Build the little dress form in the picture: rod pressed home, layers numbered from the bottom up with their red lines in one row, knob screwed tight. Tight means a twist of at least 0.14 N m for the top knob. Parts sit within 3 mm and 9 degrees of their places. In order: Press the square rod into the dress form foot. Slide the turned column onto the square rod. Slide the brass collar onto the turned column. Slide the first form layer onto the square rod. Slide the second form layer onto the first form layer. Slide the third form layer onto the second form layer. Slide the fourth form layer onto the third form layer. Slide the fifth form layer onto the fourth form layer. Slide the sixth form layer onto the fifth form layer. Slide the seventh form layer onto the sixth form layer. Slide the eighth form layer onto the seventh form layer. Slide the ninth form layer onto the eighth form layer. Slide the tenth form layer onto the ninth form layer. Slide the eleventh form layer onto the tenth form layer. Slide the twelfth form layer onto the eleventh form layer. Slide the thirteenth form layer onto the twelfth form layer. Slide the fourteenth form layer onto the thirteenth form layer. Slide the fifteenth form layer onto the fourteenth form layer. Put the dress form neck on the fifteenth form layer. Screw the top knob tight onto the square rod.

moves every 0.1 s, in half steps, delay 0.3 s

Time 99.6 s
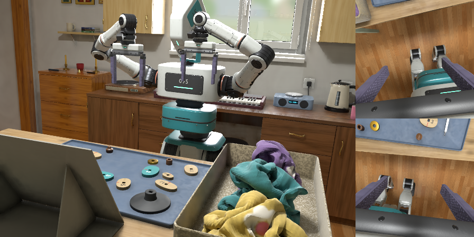C515 R447559614500600500408500539128e406526667 L525554617500600501408500538128e587521594

hold
R500496500 L500496500
R500486500e500486500 L500486500e500486500
R500474500e500472500 L500474500e500472500
R500462500e500462500 L500462500e500462500
R500452500e502458500 L500454500e498458502
R500450500e504456499 L500450500e498456502
R500456500e502458500 L500456500e498458502
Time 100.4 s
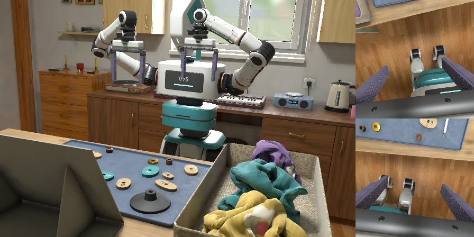C515 R447555614500600500408500538128e406523667 L525549617500600501408500538128e587518594

R500460500e500460500 L500460500e500460500
R500460500e500460500 L500462500e500460500
R500464500e498462500 L500464500e500462498
R500462500e500460500 L500460500e500460500
R500460500e500460500 L500458500e500460500
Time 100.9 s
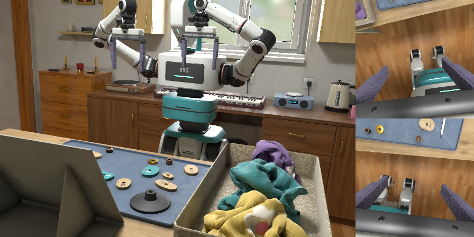C515 R447542614500600500408500539128e407511667 L525537617500600501408500538128e586507594

R500460500e500460500 L500462500e500460500
R500462500e500460500 L500464500e500460500
R500462500e500460500 L500462500e500460500
R500460500e500460500 L500458500e500460500
R500464500e498462500 L500464500e500462498
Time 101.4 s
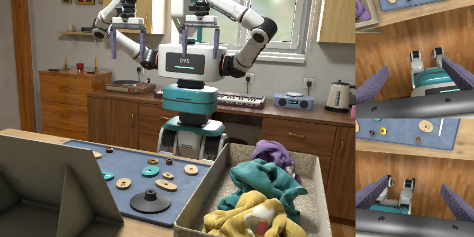C515 R447531614500600500408500539128e407500667 L525526617500600501408500538128e586496594

R500474500e496468501 L500476500e503468496
L500488500
hold
hold
hold
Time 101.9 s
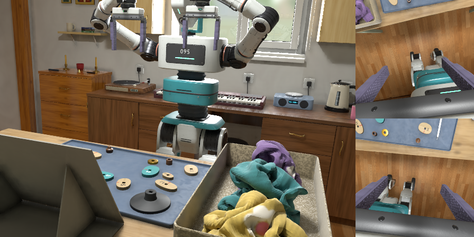C515 R447522614500600500408500538128e406490667 L525517617500600501408500538128e587485594

hold
L500500500
B505500506
B515500520
R501500496 B527501536
B538502550
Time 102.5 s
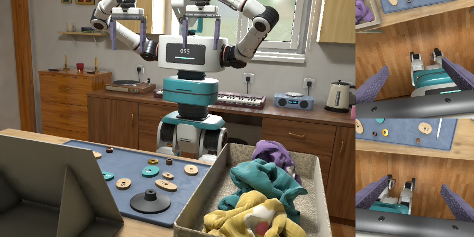C515 R447523614500600500408500538128e406489667 L525517617500600501408500538128e587485594

B546502560
R503500496 L502500498 B551503566
B552503568
R502500498 B550503565
L502500500 B545503559
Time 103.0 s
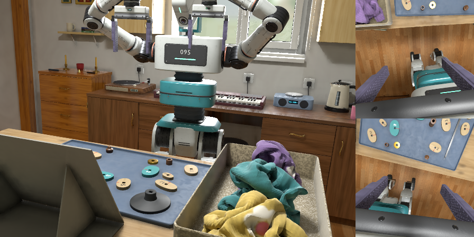C515 R456523584500600500402500522128e406489635 L532517600500600500402500522128e596485589

B537502549
B526501536
R497498504 B514500520
hold
R495498505 L497498504
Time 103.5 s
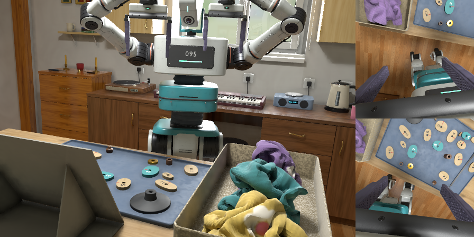C515 R475523547500600501400500500128e416489584 L546517580500600501400500500128e611485584

hold
hold
hold
hold
hold
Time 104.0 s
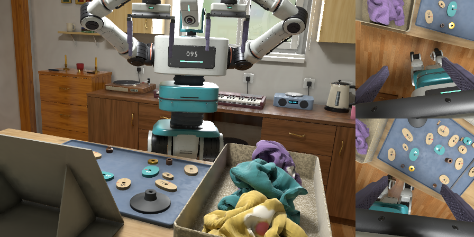C515 R477522545500600500400500498128e418489577 L547517580500600501400500497128e613485584

R494504501
R488512500498502500494e484498514
R478520501496504499500e470494524
R467526503494504501487e461496532
R453536503492506501500e449500543
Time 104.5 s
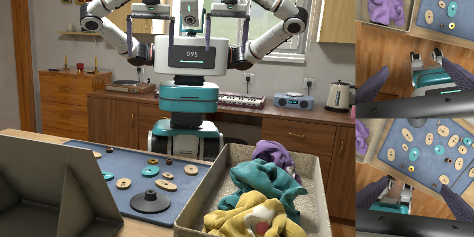C515 R476523545500600500400500498128e418490577 L547517579500600501400500497128e613485584

R443544503490508500491
R433550504488508500500e434532546
R424558504488510500490
R420558504488510500500
R420558504488510500491
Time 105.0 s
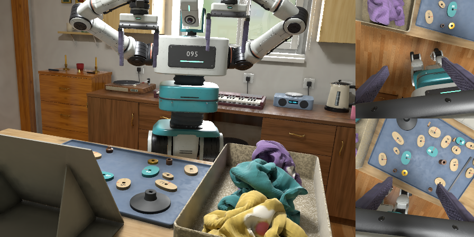C515 R464533546500600492400500504106e406490587 L547517579500600501400500497128e613485584

R420558504488510502500
R420560506487512504490
R420562506488512502500
R422562506488510502491
R422562506487510504500
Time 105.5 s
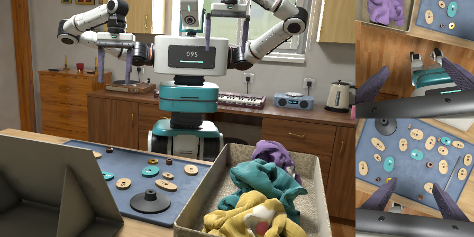C515 R442549547498598480401500513078e388505602 L547517579500600501400500497128e613485584

R422564506487510504491
R422564504487510504500
R423564502489510504491
R427564501489510504500
R429568501487510504491e503542569
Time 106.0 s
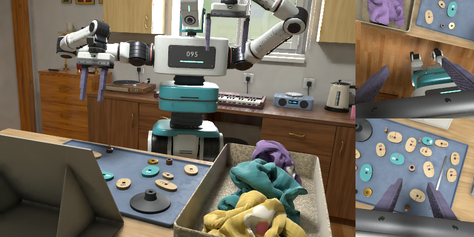C515 R420567548493595468403501523059e379522623 L547517579500600501400500497128e613485584

R431572501487510504500
R433574502489510504493
R439578503489508504500e510518550
R445580502491508503496
R457576501491506503500
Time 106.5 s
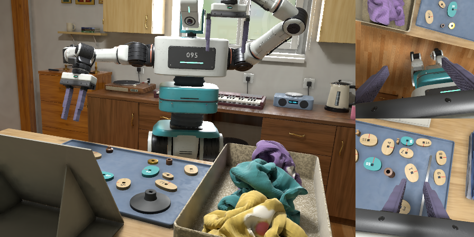C515 R400586549486590459405500532034e378533643 L547517579500600501400500497128e613486584

R467572501493504503500e504506513
R482560501
R490546500
R496530499e496486489
R500518500500502500503
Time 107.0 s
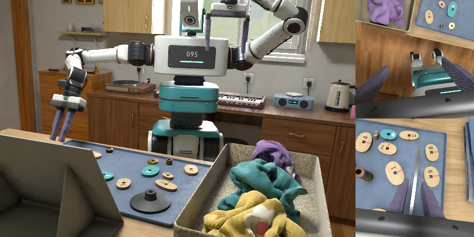C515 R388607549482587454407500537030e380536651 L547517579500600501400500497128e613485584

R502510500
hold
R500500500
R500498500500498500495
hold
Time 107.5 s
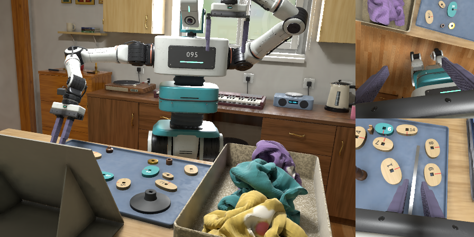C515 R387613549481587454407500538030e379534649 L547517579500600501400500497128e613485584

R500500500
R500500500500500500505
hold
R500500500
R500502500
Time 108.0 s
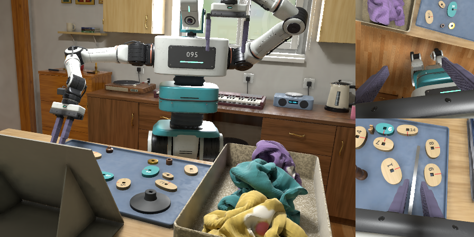C515 R387613549482587454407500537028e379534650 L547517579500600501400500497128e613485584

R500506500
R500510500
R500516500
R498522500e496490485
R498530498
R500534498500502500500e496486475
R500528498
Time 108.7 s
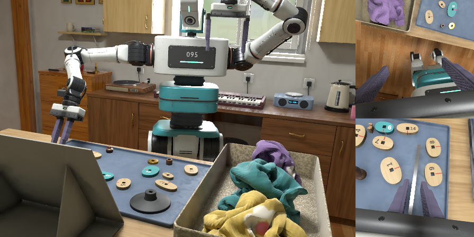C515 R387615549482587454407500537028e379534649 L547517579500600501400500497128e613485584

R500524500
R500518500
R500512498e498492488
hold
R500502500
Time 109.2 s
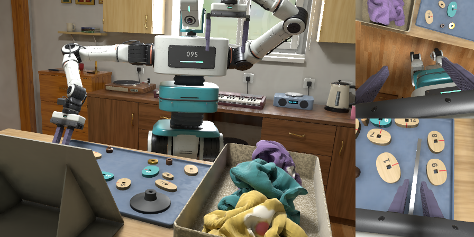C515 R387623549481587454408500538028e378531643 L547517579500600501400500497128e613485584

hold
R500500500500500500472
hold
hold
hold
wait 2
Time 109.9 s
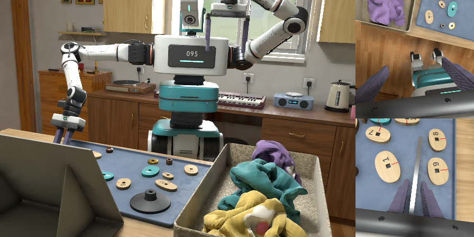C515 R387625548481587454407500538028e378530641 L547517579500600501400500497128e613485584

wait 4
R500494500
R500484500
R502468498
R502454498
R507438495504502499500
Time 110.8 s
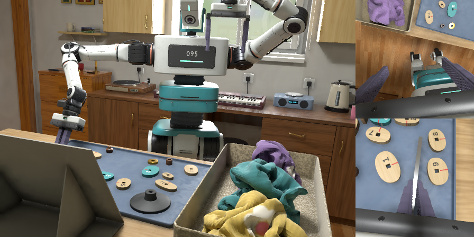C515 R387624549481587454407500538009e378530642 L547517579500600501400500497128e613485584

R514430490509508495500
R525428482515514492500
R535430473522518491500
R539438470524520488500
R541444470523520485500
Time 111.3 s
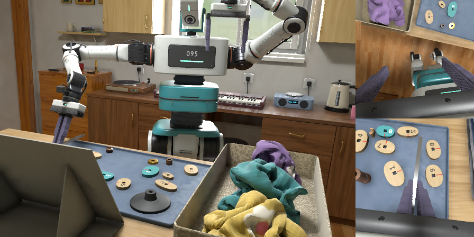C515 R390609547482589459409501542009e378529644 L547517579500600501400500497128e613485584

R541450470523520485500
R539456472523522485500
R537462471521522485500
R537466471521520483500
R537468471519520483500
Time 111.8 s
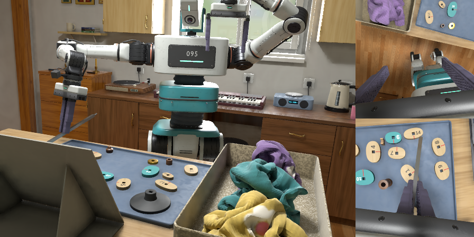C515 R400593539488598483419500558009e379525622 L547517579500600501400500497128e613485584

R539468472517520482500
R539468474517520482500
R537470473517520480500
R539470472515520480500
R541470470513520480500e532486452
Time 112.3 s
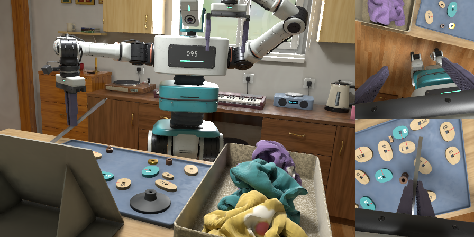C515 R411584532503600503432500573009e385520603 L547517579500600501400500497128e613485584

R541470470514520478500
R541470470514520478500
R541472470512520478500
R541474470511522479500
R543476468510522477500
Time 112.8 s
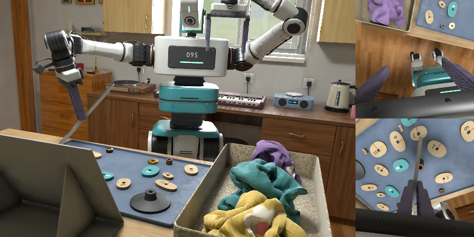C515 R422575524525596515448500585009e393517589 L547517579500600501400500497128e613485584

R546478467508522477500
R546480467508522477500
R546480465508524477500
R549480461505524479500
R551484457503524478500
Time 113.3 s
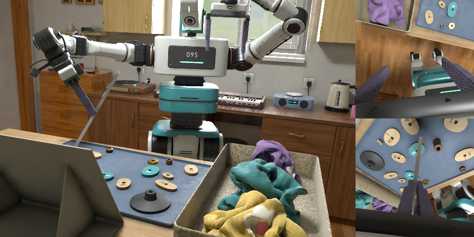C515 R434568515548586517466500594009e402518579 L547517579500600501400500497128e613485584

R555486458503524478500
R555490456501526478500
R560492451501526478500
R563496447499526480500
R570504442499528482500e503514496
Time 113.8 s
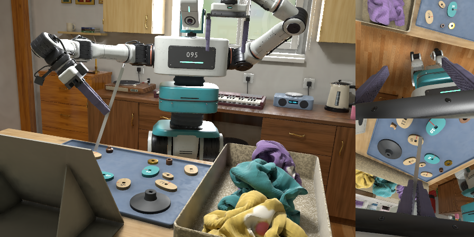C515 R449564504568573508489500599009e408521574 L547517579500600501400500497128e613485584

R572510440499530484500
R572516442496528485500
R569522446496526485500
R562524451496526487500
R555528458496524489500
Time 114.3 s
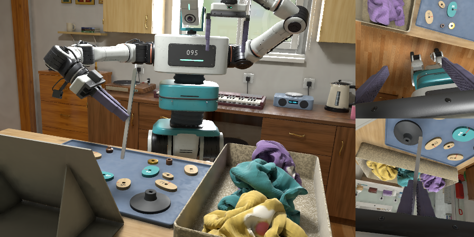C515 R467565489579560488515500599009e410525572 L547517579500600501400500498128e614484583

R544532466495518491500
R535540473495514493500
R521546485
R509544495
R502532500500502500500
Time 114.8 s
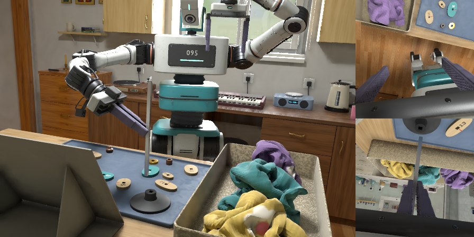C515 R483573477581551470535500594009e412533571 L547517579500600501400500497128e614484583

R500522500
hold
hold
hold
R502502502
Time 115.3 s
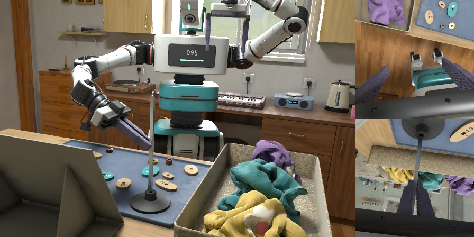C515 R484582476580550467537500593009e414539570 L547517579500600501400500497128e614484583

R502506500
R502508498
R502508498500500498500
R502508500
R500508500
R500510500
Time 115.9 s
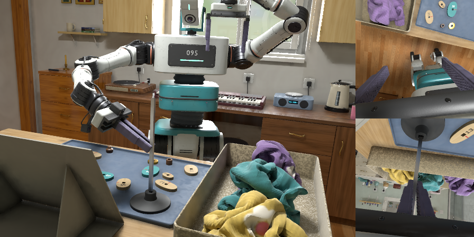C515 R485583476580550468537500593009e414539570 L547517579500600501400500497128e614484583

R500510498
R500508498
R500508500
R500508502
R500508500
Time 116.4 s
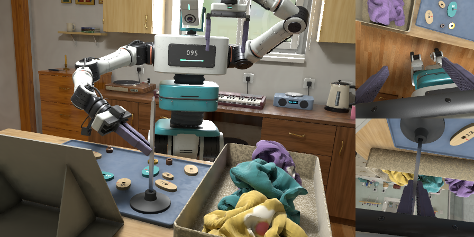C515 R485585476580550468537500593009e415541570 L547517579500600501400500497128e614484583

R500508500
R502508500
R502508500
R500510500
R500510500
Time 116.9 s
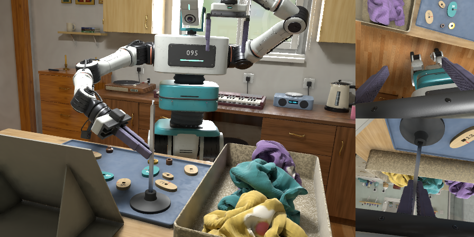C515 R485588476581550468537500593009e415542570 L547517579500600501400500497128e614484583

R500510500
R500508500
R500508500
R500508500
R502510498
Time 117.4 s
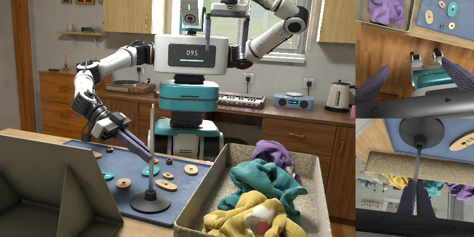C515 R485590476581550468537500593009e416543570 L547517579500600501400500497128e614484583

R500512500
R500500500
hold
hold
hold
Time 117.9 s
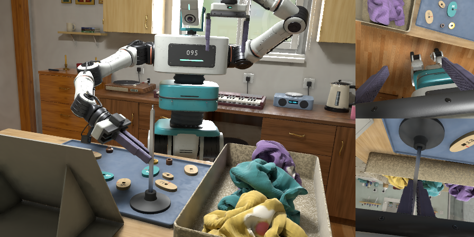C515 R485591476581549467537500593009e417544570 L547517580500600500400500497128e614484583

hold
hold
R502500500500500502521
hold
hold
hold
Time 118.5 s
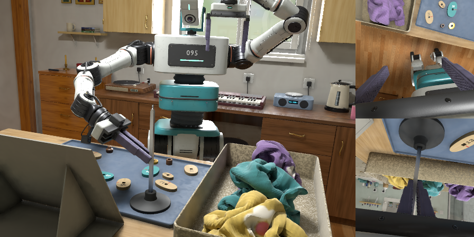C515 R485591476581549467537500593009e416544570 L547517579500600501400500497128e614484583

hold
hold
hold
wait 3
R496500501
R489498504
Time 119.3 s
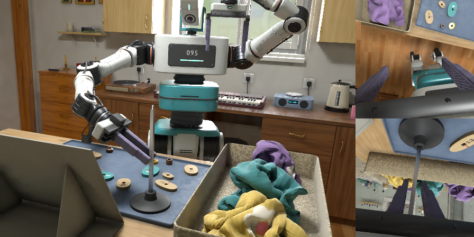C515 R485591476581550467537500593030e416544570 L547517579500600501400500497128e614484583

R481496507500500500508
R470494511
R461492516500500500514
R457490518
R461490514502500498511
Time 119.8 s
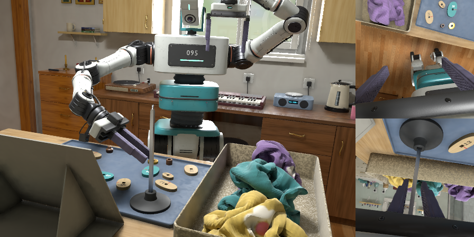C515 R482590477580550467537501593030e414544571 L547517579500600501400500497128e614484583

R472494510
R485498506500498500500
R493500503
hold
hold
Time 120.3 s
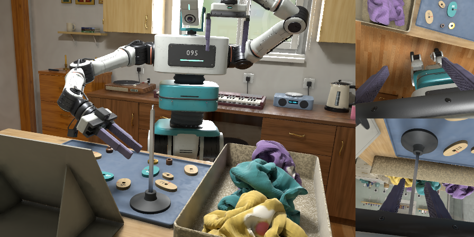C515 R472588481581550468537500593046e408542576 L547517579500600501400500497128e614484583

R498500502502498502500
R495500505501496504500
R492498511503494509500
R486496514504492511500
R481494519506488515500
R478496525505484519500
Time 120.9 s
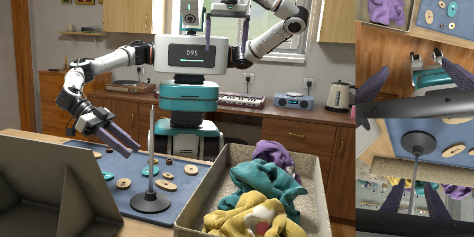C515 R472588482580551469536500593046e408542575 L547517579500600501400500497128e614484583

R473496530506480523500
R469496532506478527504
R467492531506478529500
R464494533506478529500
R464494533504478529500
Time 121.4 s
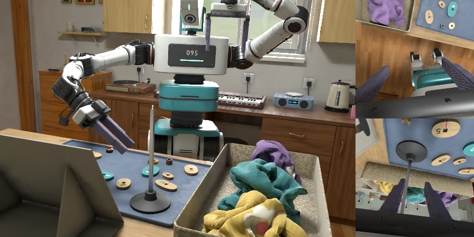C515 R466587488574565482523500597046e408536574 L547517579500600501400500497128e614484583

R466496533502478529505
R468496536502476529500
R468496536500476528497
R471496532498478528500
R471498532498478528500
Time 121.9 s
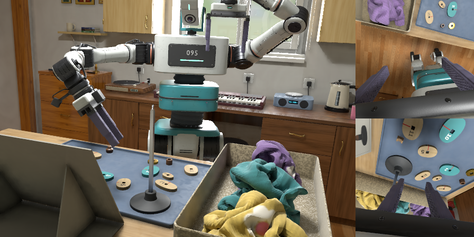C515 R456586496556583498503501600051e409527572 L547517579500600501400500497128e614484583

R471498532498476528508
R471500532496476528500e490472511
R471502530494478527500
R473504530492478527500
R473506530492476527500
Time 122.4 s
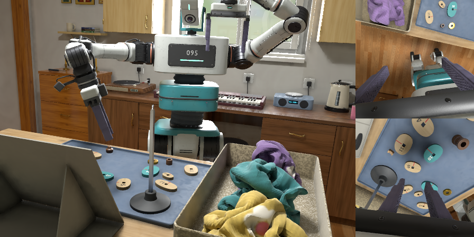C515 R448585506531595506480501598048e407521574 L547517579500600501400500497128e614484583

R473506530492476525500
R473508530490476525500
R473508528488476524500
R475510529488476522500
R478510527486476522500
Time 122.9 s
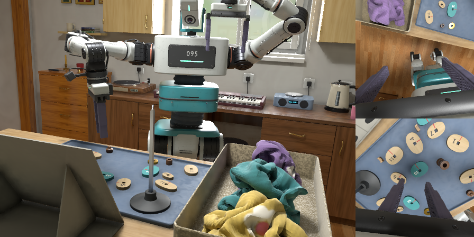C515 R440586514505600502459500591049e402515579 L547517579500600501400500497128e613485584

R478510527484476522500
R478510525485476520500
R480514525485478520500
R480516523485478518500
R480518521485478516500
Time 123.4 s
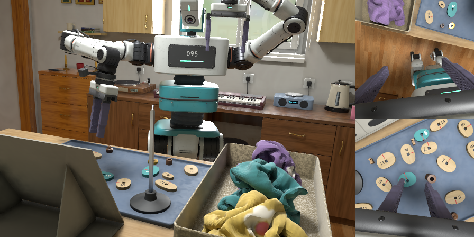C515 R433589521484598487439501579049e395515587 L547517579500600501400500497128e613485584

R480522521483480516500
R479526519484480514500
R481528515486482512500
R482536513486484510500
R484546510487484508500
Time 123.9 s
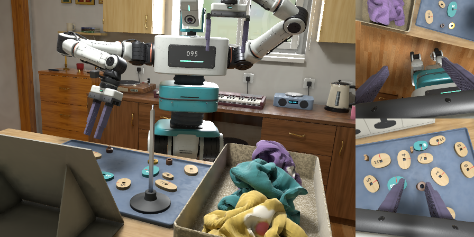C515 R427593528473590467423500564049e389518596 L547517579500600501400500497128e613485584

R487548504491488507500e494514513
R490548498495494503500 Le502496498
R491544493498498502500e503512492
R493542493 Le502496500
R495532495e503514494
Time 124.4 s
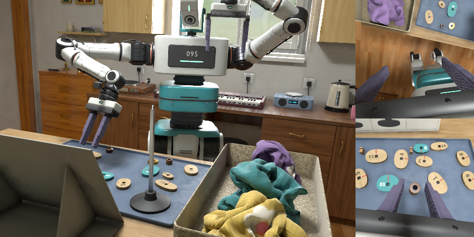C515 R423604531471583452414500552049e384523603 L547517579500600501400500497128e613485584

R497516495 Le502494498
R498510500e500508500
Le502494498
R500502502500500500500e497508504
R500498498498500500475
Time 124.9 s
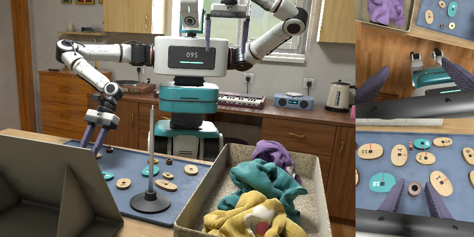C515 R421614529471582451414500551049e386525600 L547517579500600501400500497128e613485584

hold
R500498500
hold
hold
hold
